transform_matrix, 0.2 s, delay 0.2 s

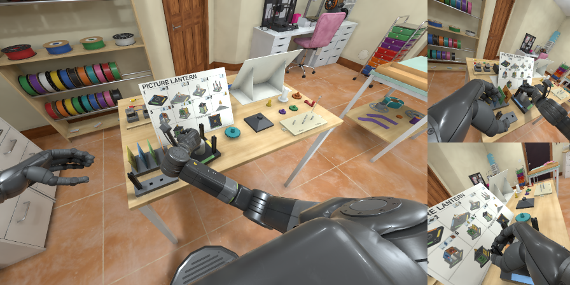R 552 -93 986, 84 17 -52, 20 -98 0, 11, tips 16 31 124, 24 57 125, 6 57 125, -10 43 56, -22 42 51. L 402 197 1111, -7 -82 -57, -100 9 0, 50, tips 15 -14 124, 21 -79 126, 4 -79 125, -12 -80 122, -28 -82 109. Base. Head -23 48. Camera 64 -28 1466, 61 -26 -75, -38 -92 0
right matrix: 0.508 0.200 0.838 0.552 0.108 -0.980 0.169 -0.093 0.854 0.004 -0.520 0.986; gripper: 0.011; thumb: 0.016 0.031 0.124; index: 0.024 0.057 0.125; middle: 0.006 0.057 0.125; ring: -0.010 0.043 0.056; little: -0.022 0.042 0.051
left matrix: -0.053 -0.996 -0.074 0.402 -0.567 0.091 -0.819 0.197 0.822 -0.001 -0.569 1.111; gripper: 0.050; thumb: 0.015 -0.014 0.124; index: 0.021 -0.079 0.126; middle: 0.004 -0.079 0.125; ring: -0.012 -0.080 0.122; little: -0.028 -0.082 0.109
base: 0.000 0.000 0.000
head: -0.393 0.840

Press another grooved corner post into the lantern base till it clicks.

right matrix: 0.508 0.200 0.838 0.552 0.108 -0.980 0.169 -0.093 0.854 0.005 -0.520 0.976; gripper: 0.000; thumb: 0.017 0.045 0.120; index: 0.023 0.050 0.124; middle: 0.006 0.052 0.123; ring: -0.010 0.043 0.055; little: -0.021 0.041 0.052
left matrix: -0.052 -0.996 -0.075 0.402 -0.567 0.091 -0.819 0.197 0.822 0.000 -0.570 1.111; middle: 0.004 -0.080 0.125; little: -0.028 -0.083 0.109
